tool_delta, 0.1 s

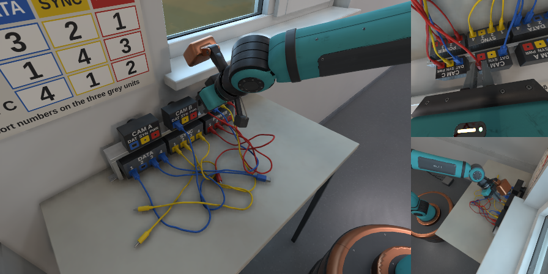R -10 344 511, -42 75 50, -76 0 -64, 12. Camera 506, -2 66 75, 100 3 0

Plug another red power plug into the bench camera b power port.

R501500500500500500488
